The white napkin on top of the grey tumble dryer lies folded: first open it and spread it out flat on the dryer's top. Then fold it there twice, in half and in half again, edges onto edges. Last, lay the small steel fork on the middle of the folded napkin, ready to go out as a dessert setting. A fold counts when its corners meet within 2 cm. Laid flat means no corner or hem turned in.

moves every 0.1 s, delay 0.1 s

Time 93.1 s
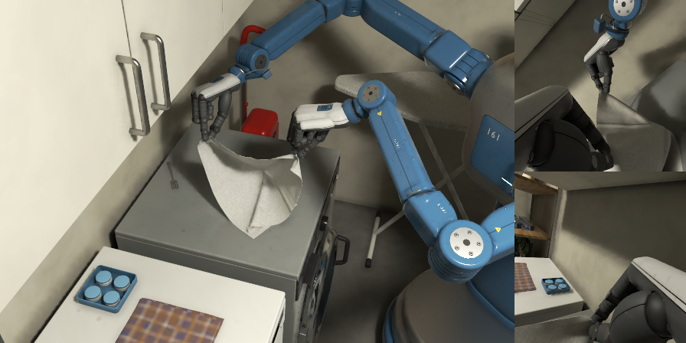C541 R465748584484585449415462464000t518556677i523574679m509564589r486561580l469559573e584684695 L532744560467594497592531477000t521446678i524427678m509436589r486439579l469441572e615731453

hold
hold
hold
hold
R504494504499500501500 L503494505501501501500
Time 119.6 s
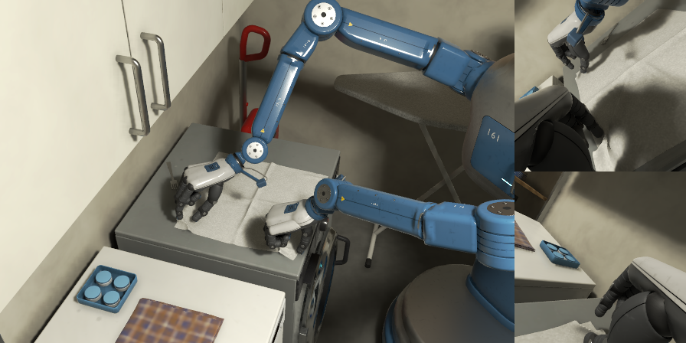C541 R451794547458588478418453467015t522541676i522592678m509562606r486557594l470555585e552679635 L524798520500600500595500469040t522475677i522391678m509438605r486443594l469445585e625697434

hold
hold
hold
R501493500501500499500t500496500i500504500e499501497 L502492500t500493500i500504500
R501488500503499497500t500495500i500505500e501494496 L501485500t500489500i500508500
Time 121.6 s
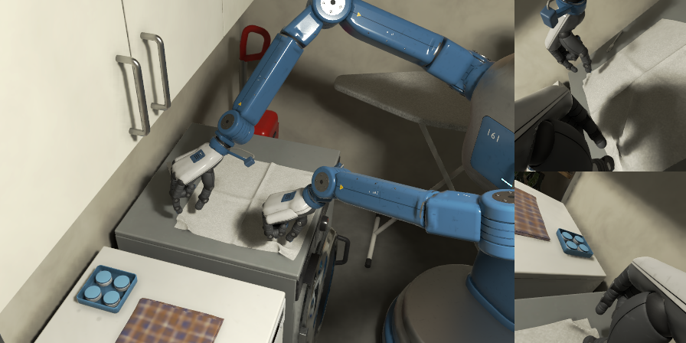C541 R452786548482598491413480455022t521536676i522597678m509562606r486557594l470555585e556666628 L522789521500600500595500469008t521454676i522412677m509438602r486443591l470444582e625691435

Re501507493 Lm499500502e500508501
Re501508493 Lm499500502e500509501
Re502508493 Le500510501
Re503509493 Le501511501
Re503510493 L501498500i501500500e501513501
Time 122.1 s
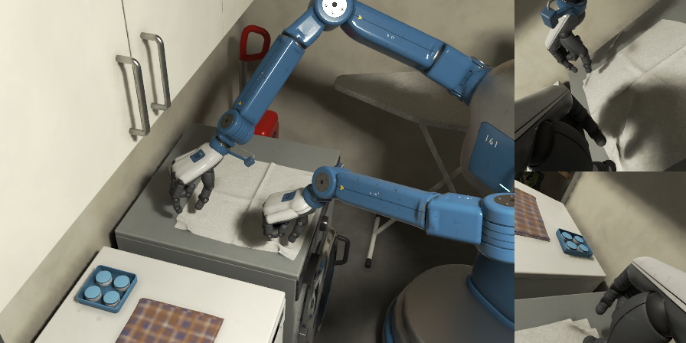C541 R452786548482598491413480455022t521536676i522597678m509562606r486557594l470555585e557669629 L522789521500600500595500469012t521457677i522410678m508438605r486443594l470444584e626693435

Re503510493 L501498500m499500500e501513501
Re503511494 Le501513501
R503499500501500499500e503512494 Le501514501
Re504511493 Lm499500500e501514501
Re504511493 Li501500500e501514501
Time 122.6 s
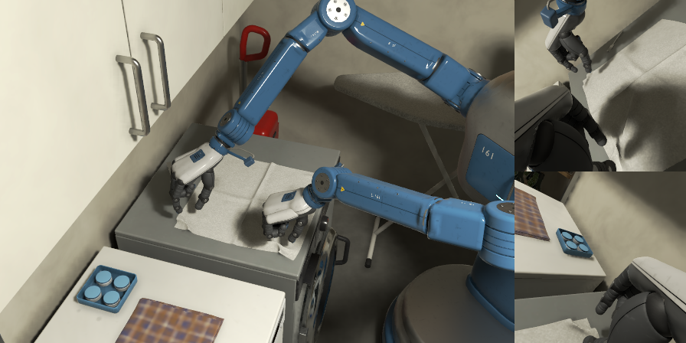C541 R452786548482598491413480455022t521536676i522597678m509562606r486557594l470555585e560674631 L522789521500600500595500469012t521458677i524410678m507438605r486443594l470444584e628698434

Re503514496 Le501515501
Re502517500 Li501500500e501515502
Re501517502 Le501513502
R502500500e499516502 L501499500e500511502
Re498514501 Lm499500500e499510501
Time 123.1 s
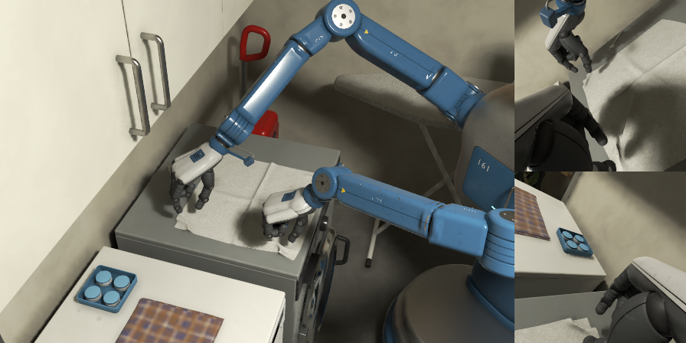C541 R452786548482598491413480455022t521536677i522597678m509562606r486557594l470555585e564679631 L522789521500600500595500469012t521458677i525410678m507438605r486443594l470444584e630704434

L501500499
hold
Li501500500
hold
Lm499500500
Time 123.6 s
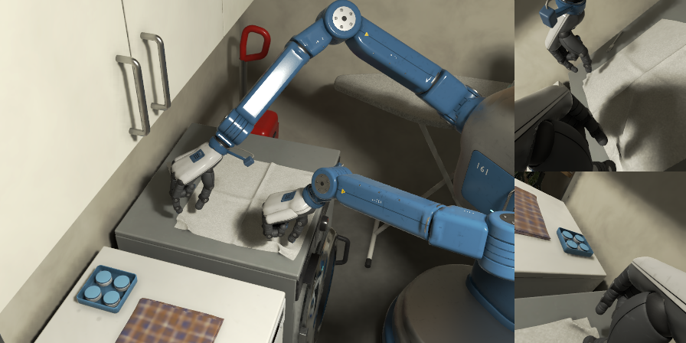C541 R452786548483598491413480455022t521536676i522597678m509562606r486557594l470555585e564681632 L522789521500600500595500469012t521458677i525410678m506438606r486443594l470444584e630705434

hold
Rt500501500 Li500499500
R500501498501500498500t500505500i500496500e492517502 L501500499500501501500t500504500i500496500
R497506496503500495500t500505500i500495500e484532506 L499503498500502501500t500507500i500493500
R494511496504500492500t500501500i500498500m499500499e480539502 L497507496501504500500i500493500m499500500
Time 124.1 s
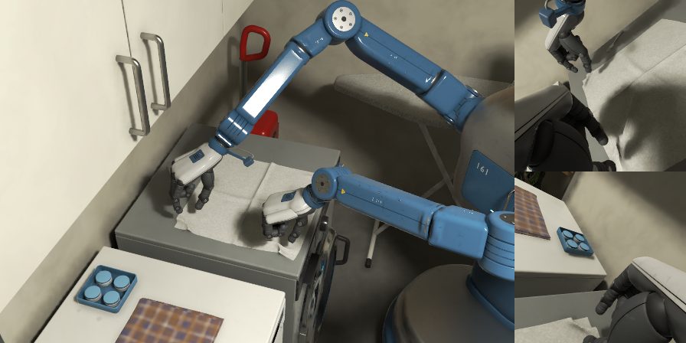C541 R452786548484598492413482455020t522537677i522596678m509562606r486557594l470555585e564682633 L522789521500600500595500469014t521458677i527409678m505438606r486443594l470444584e630706434

R493514496504500490500t500507498i500492498m500500497r500500498l500500498 L495509495501505500500i500496500
R495514495504500492500t500501500i500498500m499500500r499500500l501500500 L497511495500505500500
R498512496503499495500t500502500i500497500m500500501l501500500 L499510497500503501500
R500509498501499497500t501506499i501493498m500500497r500501497l500501498 L501509499500502501500
R501507500t500499500i499500500m500500501r501500500l500500501 L502507500m499500500
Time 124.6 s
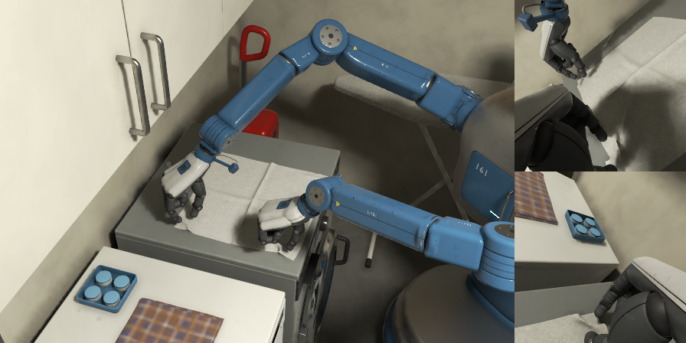C541 R449794546499600499411498454013t522542676i522590678m509562605r485557593l470555584e556697631 L520794519500600500592500462022t521464677i527403678m504438606r486443594l470444584e629711433

R501504500500500500500i499504501r500500501l500500501 L501504501500501500500
hold
Rt500498501
Li500499500m499500500
hold
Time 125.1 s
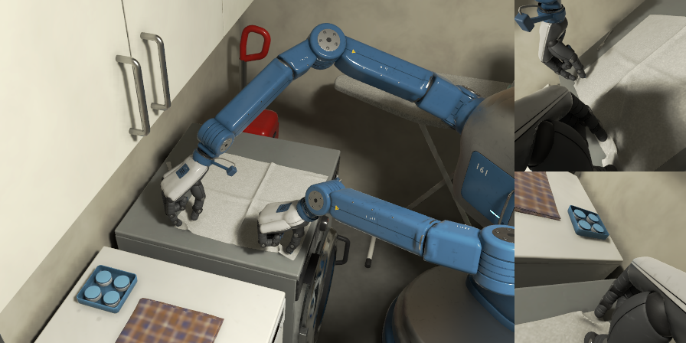C541 R449797547500600500411500454014t521541676i522591678m509562606r486557593l469556585e555699630 L520797519500600500592500460023t521464677i528403678m504438606r486443594l470444584e629713433

hold
Lm499500500
R501499499 L501500499i500501500
Rm499500500
R502499500 L502500500m499500500
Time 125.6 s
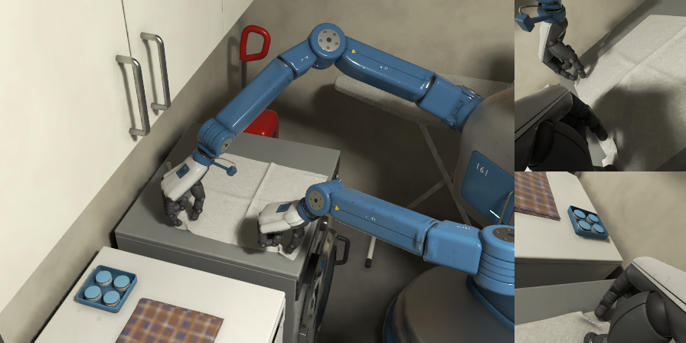C541 R449797547500600500411500454014t521541677i522591678m509562606r486557593l469556585e555699630 L520797519500600500592500460023t521465677i529402678m503438605r486443594l470444584e629714433

R502499500 L502500500
R502499500i501501500
R502500499 L501500500i500500499
Lm499500500
hold
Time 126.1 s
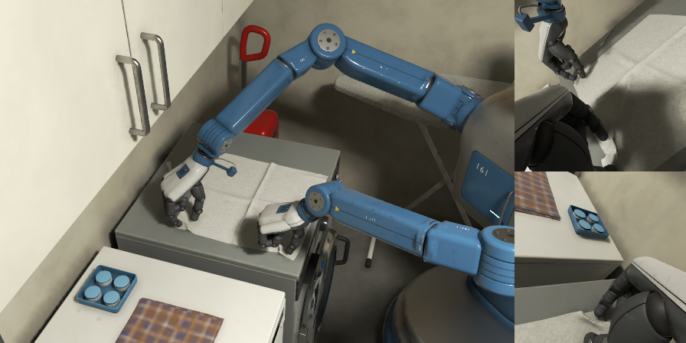C541 R449797546500600500411500454014t521541677i523591678m508562606r486557593l469556585e555699630 L520798519500600500592500460023t521465677i529403678m503438605r486443594l470444584e628714433

R501499500 Li500500501
hold
R502498500m499500500
Li498501500m501499501
R502498500 L502500499i497501500m502499501
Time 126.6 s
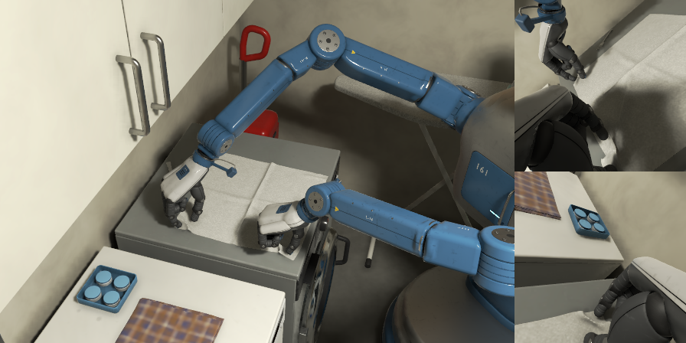C541 R449798546500600500411500454015t521541677i523591678m508562606r486557593l469556585e555699630 L520798519500600500592500460023t521465677i530402679m502439605r486443594l470444584e628714433

R502501500i499500500 L502501499i496501500m503499501
R502502500m500500499 L501503500i496502499
R501502499 L501502500m502500501
Ri499501500 L501501500i498502500
R502501500i498502500 L501500500i497499500m502499500
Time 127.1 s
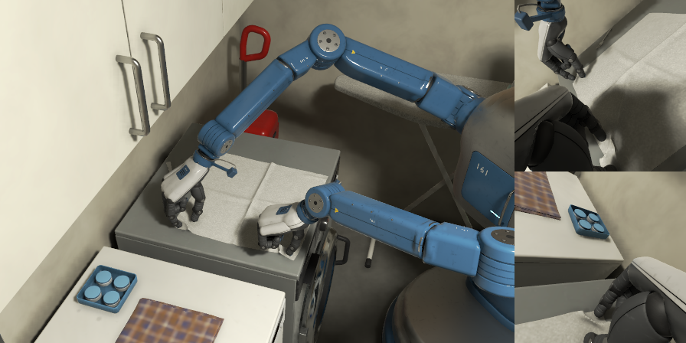C541 R449798546500600499411499454014t521541677i523591678m507562606r486557593l469556585e555699630 L520799519500600500592500460023t521465677i526402678m505439605r486443594l470444584e628715433

Rm501500500 L501501500t500498500
R502500501t500501500i498502501 Lt501493499i499504499m501499499r500499498l501500499
Ri498502501 Lt501489498i500508498m501500495r500500496l501500496
Li500508498r500500496
Ri498502500 Lt500496499i499504499m500500495r500500496l501499496
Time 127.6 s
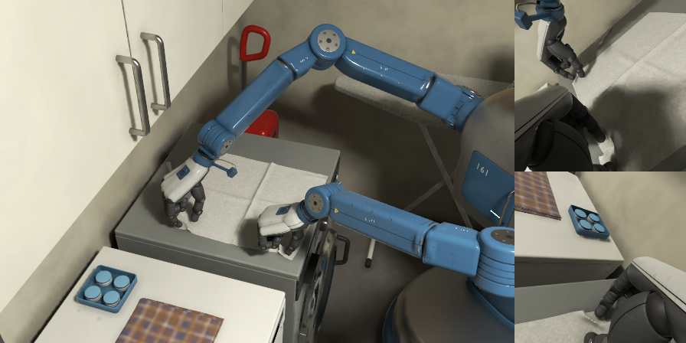C541 R449798546500600499411499454014t521542677i521591678m509562605r486557593l469556585e555700630 L520799519500600500592500460016t522459676i523405677m508438603r486443592l470444583e628715433

Lt500501500i499499500m501500496r500500496l501499496
L502499499t500503501i499497501m501500496r500499496
R502500500 Lt500504501i499496501l500499498
Ri498503500 Lm500500501r499498500l500500501
Lr499499501
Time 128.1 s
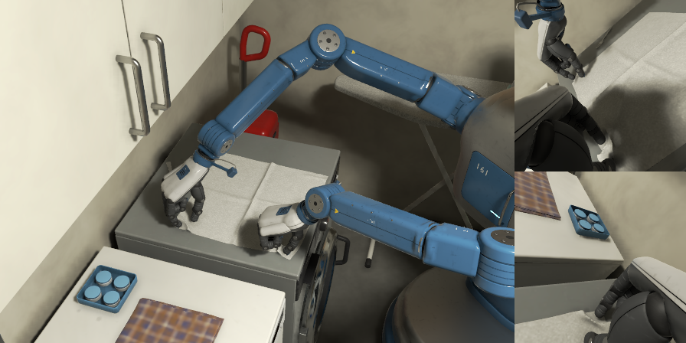C541 R449798546500600499411499454013t521542677i521591678m509562605r486557593l469556585e555699630 L520799519500600500592500460013t522456675i522406677m509438596r486443586l470443577e628715432

Lm500500503r500500502l500501503
R501500500 L501500500m500500503r500500502
Rt500496500i498506500 Lt499503501i499499501m500500503r500500502
R502500500500501502500t500493500i498510500 L502499500t499508501i499495501m499500503r500500503l501500502
R501500500499501503500t500489500i498514500 L503500499t500515501i500490500m499500503r500500503l501500502
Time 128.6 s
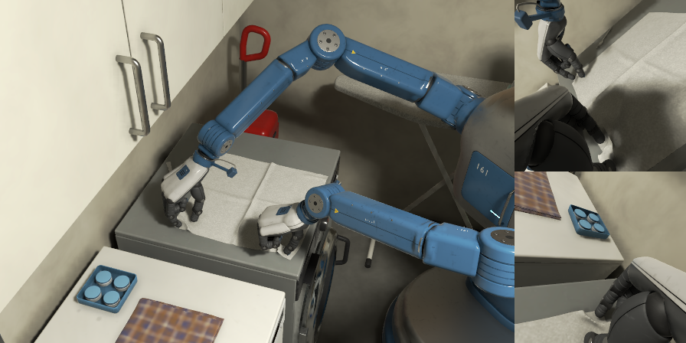C541 R449798546500600499411499454015t521541677i521592678m509562606r486557593l469556585e555700630 L520799519500600500592500460015t522458676i522404678m509438600r486442589l469444580e628715433

R501500500499500503500t500489500i499509500 L503500499t500515501i500489500m500500503r500500503l501501503
R500500500499500502500t500491500i501501500 L504500499t500513500m500500503r500500503l500500502
R500500499t500494500i501497500 L505500499t500510500m500500503r500501502l500500502
R499500499500500501500 L505500498t501507500
R499500499i500498500 L504500498
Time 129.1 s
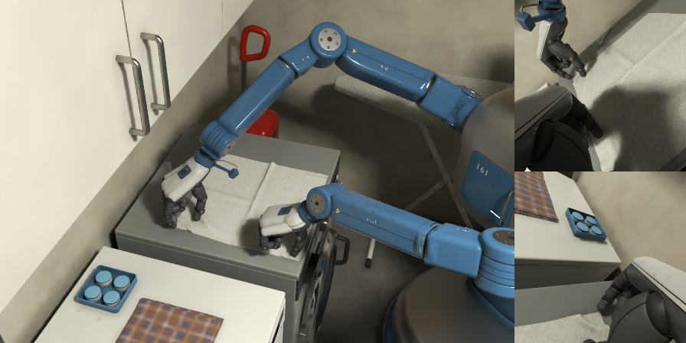C541 R448798546496600498411495454031t521530676i521603678m509562605r486557593l469556585e555698630 L521799519500600500592500460038t521475676i522392678m509439605r486443593l470444584e629715432

R499500499 L504500498t500503500
R500500499t500501501 L505500499
R500500499 L505500499
Rt500504500 L505500498t500502500
R501500500t500505500 L504500498t500501501
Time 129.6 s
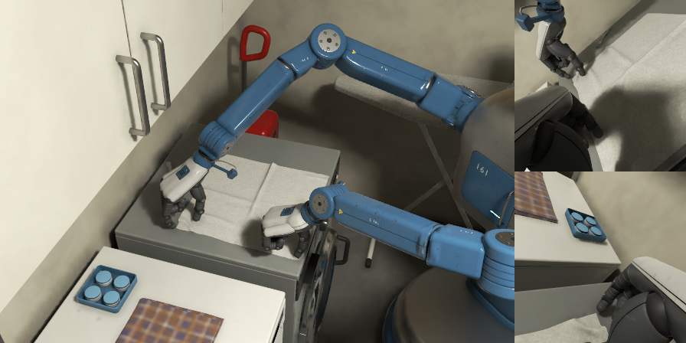C541 R447798545496600498411495454034t521526677i521602678m509562605r486557593l469556585e555699629 L522799518500600500592500460041t521477676i522392678m509439605r486443594l470444585e630714431

Rt500506500
hold
Rt500505499 Lt499502500
hold
Rt499504499
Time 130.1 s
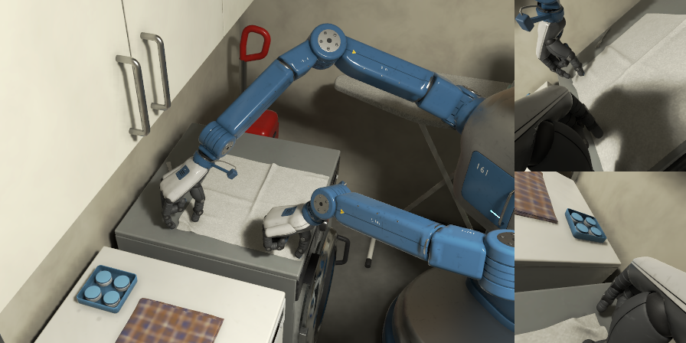C541 R447798545496600498411495454030t522531677i521602678m509562605r486557593l469556585e555699629 L523799518500600500592500460039t522476677i522392678m509439606r486443594l470444585e630714430

hold
R501499500 L501499499
R501493500 L501492499501502501500
R501486500t499501500 L502483499501505501500
R504479501t500499500 L504477499500512500500t500499500
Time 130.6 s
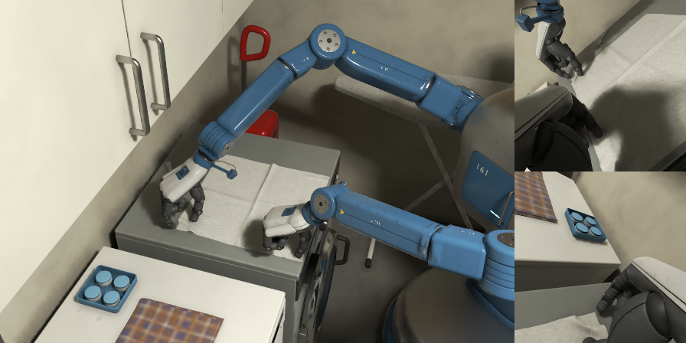C541 R447797545496600498411495454027t521534676i521602678m509562605r486557593l469556585e555698629 L523798518500600500591500459040t521477677i522392678m509439606r486443594l470444585e631714430

R507478502t500498500 L506476499500519500500t500498500
R508480502t500498500 L508480499500524500500
R508485501 L509485499500527500500e497525496
R508488501 L509489499500526500500
R508489502 L508490499501524499500
